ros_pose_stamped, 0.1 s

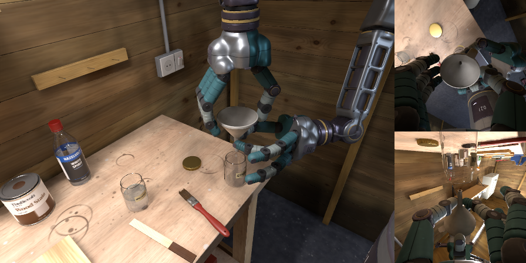R 543 -144 166, 65 76 6, -76 65 0, 12, tips 0 -23 231, 37 124 232, 0 18 234, -37 124 232. L 552 -136 251, 0 0 -100, -65 -76 0, 113, tips 0 71 232, 37 -71 235, 0 -71 235, -37 -70 235. Camera 244 362 604, 56 -60 -56, -76 -65 -7
right_pose: {position: {x: 0.5428, y: -0.1437, z: 0.1662}, orientation: {x: -0.288, y: 0.621, z: 0.305, w: 0.662}}
right_gripper: {position: 0.0119}
right_thumb: {thumb_x: 0.0000, thumb_y: -0.0225, thumb_z: 0.2309}
right_index: {index_x: 0.0368, index_y: 0.1238, index_z: 0.2318}
right_middle: {middle_x: 0.0000, middle_y: 0.0176, middle_z: 0.2343}
right_ring: {ring_x: -0.0368, ring_y: 0.1238, ring_z: 0.2325}
left_pose: {position: {x: 0.5516, y: -0.1363, z: 0.2506}, orientation: {x: -0.939, y: 0.344, z: 0.001, w: 0.001}}
left_gripper: {position: 0.1131}
left_thumb: {thumb_x: 0.0000, thumb_y: 0.0709, thumb_z: 0.2322}
left_index: {index_x: 0.0368, index_y: -0.0706, index_z: 0.2346}
left_middle: {middle_x: 0.0000, middle_y: -0.0705, middle_z: 0.2345}
left_ring: {ring_x: -0.0368, ring_y: -0.0704, ring_z: 0.2346}

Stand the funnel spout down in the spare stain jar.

right_pose: {position: {x: 0.5428, y: -0.1437, z: 0.1663}, orientation: {x: -0.288, y: 0.621, z: 0.305, w: 0.662}}
right_gripper: {position: 0.0000}
right_thumb: {thumb_x: 0.0000, thumb_y: -0.0117, thumb_z: 0.2266}
right_index: {index_x: 0.0369, index_y: 0.1239, index_z: 0.2317}
right_middle: {middle_x: 0.0000, middle_y: 0.0031, middle_z: 0.2288}
right_ring: {ring_x: -0.0369, ring_y: 0.1247, ring_z: 0.2325}
left_gripper: {position: 0.0933}
left_thumb: {thumb_x: 0.0000, thumb_y: 0.0639, thumb_z: 0.2322}
left_index: {index_x: 0.0369, index_y: -0.0656, index_z: 0.2346}
left_middle: {middle_x: 0.0000, middle_y: -0.0655, middle_z: 0.2345}
left_ring: {ring_x: -0.0369, ring_y: -0.0654, ring_z: 0.2346}
